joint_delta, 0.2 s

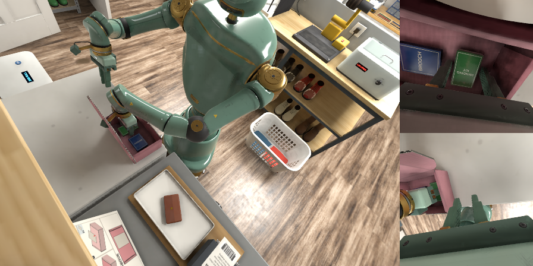R joints 53 42 -30 117 118 -135 101, 477 -221 144, 21 24 -95, 2 -97 -24, 22. L joints 80 -3 -84 67 104 -107 103, 497 -59 19, 0 0 -100, 0 -100 0, 57. Torso joints 311. Base. Camera 672 372 785, -47 -24 -85, -72 66 22

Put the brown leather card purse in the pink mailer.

R500500500501500500500500 L526508500534527476535500
